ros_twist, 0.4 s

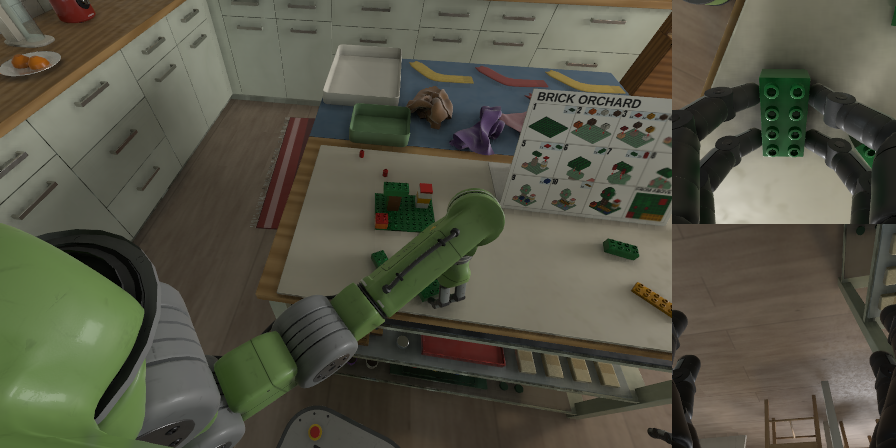R 306 -528 823, 3 -20 -98, 99 12 0, 126, tips 18 -74 147, 18 74 147, -18 74 147, -18 -74 147. L 466 -49 888, 0 0 -100, 74 68 0, 29, tips 19 22 146, 18 -23 146, -18 -22 147, -18 22 146. Base. Head 24 52. Camera 101 28 1511, 56 25 -79, 40 -92 0

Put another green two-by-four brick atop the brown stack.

right_twist: {linear: {x: 0.000, y: 0.000, z: 0.000}, angular: {x: 0.00, y: 0.00, z: 0.00}}
right_gripper: {position: 0.126}
right_thumb: {thumb_x: 0.000, thumb_y: 0.000, thumb_z: 0.000}
right_index: {index_x: 0.000, index_y: 0.000, index_z: 0.000}
right_middle: {middle_x: 0.000, middle_y: 0.000, middle_z: 0.000}
right_ring: {ring_x: 0.000, ring_y: 0.000, ring_z: 0.000}
left_twist: {linear: {x: 0.001, y: 0.000, z: 0.007}, angular: {x: 0.00, y: 0.00, z: 0.00}}
left_gripper: {position: 0.012}
left_thumb: {thumb_x: 0.000, thumb_y: -0.013, thumb_z: -0.004}
left_index: {index_x: 0.000, index_y: 0.018, index_z: -0.006}
left_middle: {middle_x: 0.000, middle_y: 0.018, middle_z: -0.006}
left_ring: {ring_x: 0.000, ring_y: -0.018, ring_z: -0.006}
cmd_vel: {linear: {x: 0.000, y: 0.000}, angular: {z: 0.000}}
head: {pan: 0.00, tilt: 0.00}
